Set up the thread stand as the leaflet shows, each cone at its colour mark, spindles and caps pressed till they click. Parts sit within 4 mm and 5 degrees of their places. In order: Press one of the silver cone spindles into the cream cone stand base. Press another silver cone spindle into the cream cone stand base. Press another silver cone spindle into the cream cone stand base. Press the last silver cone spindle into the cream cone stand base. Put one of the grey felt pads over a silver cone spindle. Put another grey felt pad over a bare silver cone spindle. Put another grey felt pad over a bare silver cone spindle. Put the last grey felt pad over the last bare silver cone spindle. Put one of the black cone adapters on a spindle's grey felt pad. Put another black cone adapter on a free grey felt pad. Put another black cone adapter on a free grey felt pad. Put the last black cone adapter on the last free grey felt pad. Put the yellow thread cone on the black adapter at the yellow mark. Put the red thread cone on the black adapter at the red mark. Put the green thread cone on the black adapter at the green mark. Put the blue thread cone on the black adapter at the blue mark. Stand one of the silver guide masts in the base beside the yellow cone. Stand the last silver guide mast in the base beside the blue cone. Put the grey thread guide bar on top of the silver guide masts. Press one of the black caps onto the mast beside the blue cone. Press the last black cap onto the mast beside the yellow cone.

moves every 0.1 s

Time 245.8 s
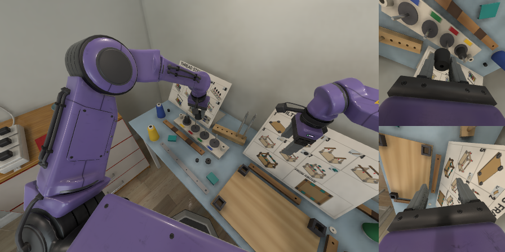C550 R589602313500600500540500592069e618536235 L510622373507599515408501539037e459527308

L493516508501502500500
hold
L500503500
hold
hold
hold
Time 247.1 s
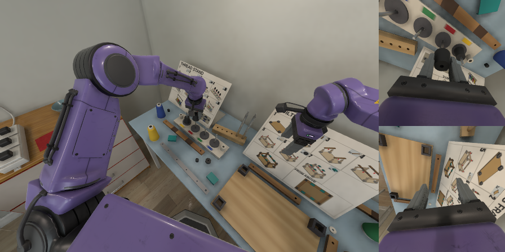C550 R589602313500600500540500592069e618536235 L508627375507598516408500540037e458529311

L500507500
L500507500
L500507500
L500505500
hold
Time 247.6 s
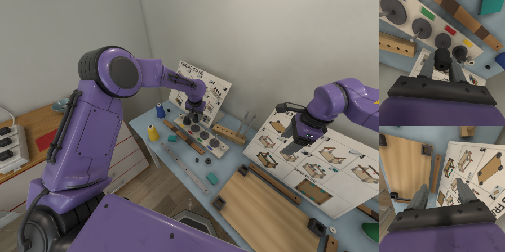C550 R589602313500600500540500592069e618536235 L508630375507598516409500540037e459531312

hold
hold
L500505499
L500510499
L500519500
L500525500
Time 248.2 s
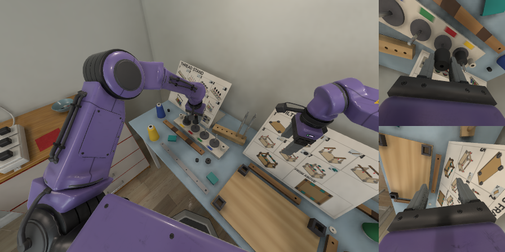C550 R589602313500600500540500592069e618536235 L508634375507598516409500540037e460533313

L500529500
L499529500
L500525500
L500520500
L500514500
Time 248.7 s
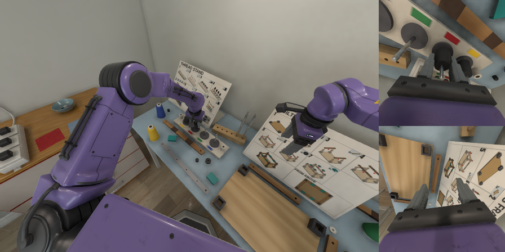C550 R589602313500600500540500592069e618536235 L508646375507598516409500540037e462539316

L500508500500500500514
L500504500500500500513
hold
hold
hold
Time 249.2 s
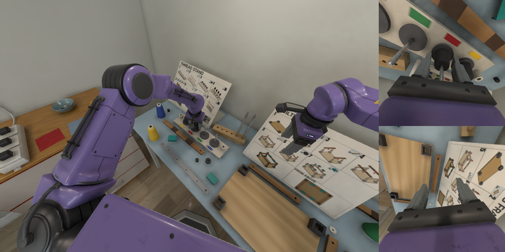C550 R589602313500600500540500592069e618536235 L508648375507598516409500540050e463540316

hold
R501499499 L500498500
R503495497500503500500 L500491499
R509490492501506500503 L499481499
R521489481501511500500 L498466499e489482493
R533491470502514501494 L496454499499500501500e485477491
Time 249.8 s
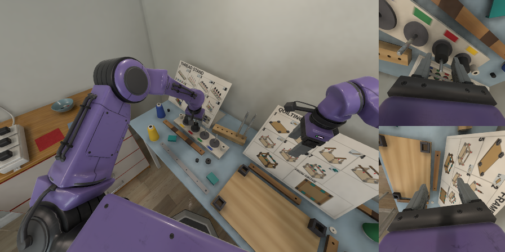C550 R594599309500600501548499588070e620536230 L508640375507598516408500540050e462536314

R543495462502517501500 L492446498498500501500
R547498458502518500500 L486445496496500502500
R548500457501518500500e517543451 L477452495495500502500
R548500458501518500500e516559455 L468462495495500502500
R548501458501518500500e511566461 L456478493495500502500
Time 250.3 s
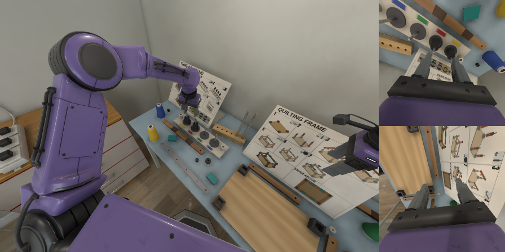C550 R616597291499600505570497571066e628553208 L498618374505599511409500540050e451525309

R548501458501518500497 L447490491495500503500
R548501458501518500507e498559471 L441498490495500503500e478493495
R548501457500518500500e494546474 L439500490495500502500e462492492
R551501455500519500500 L438501490495500502500e459494493
R552499454500520500500 L441501490495500502500e459497493
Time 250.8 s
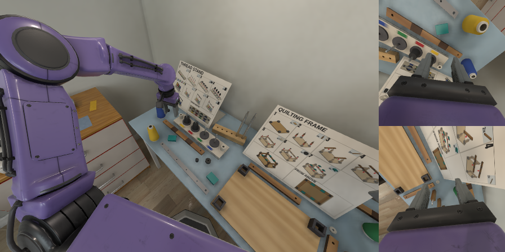C550 R638598271499600509588496548063e627579193 L472616369502600503409501540050e434521305

R549499456500519500500 L451501492496500502500
R550500456500519500497 L465501494497500502500
R551501457501518500500e490505479 L481500497
R551501456501518500500e491500481
R550501456501518500500
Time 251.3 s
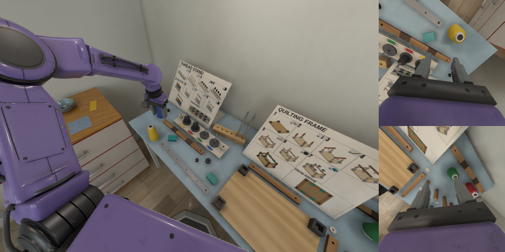C550 R658598254501599511597497524060e622585184 L460616367500600500409500541050e426520302

R549502457501518500500
R547509459501518499500
R545518461501518499497
R542529464501519500507
R539537465501518500500
